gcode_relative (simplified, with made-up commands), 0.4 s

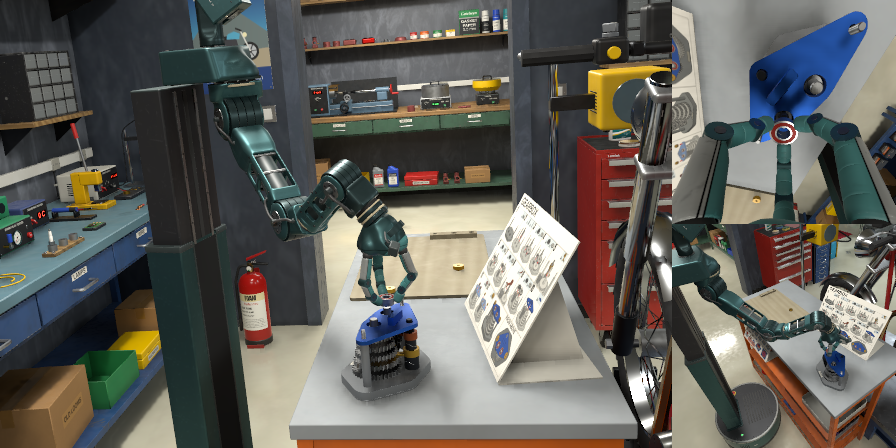R 540 -321 150, 0 0 -100, -100 -3 0, 28, tips 0 -22 151, 19 11 151, -20 12 151. Base. Camera 972 -1595 633, -37 90 -24, 93 36 -9

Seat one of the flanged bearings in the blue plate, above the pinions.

G91 G1 X1.1 Y-1.7 Z-14.1 A0.0 B0.0 C0.0 S13.3
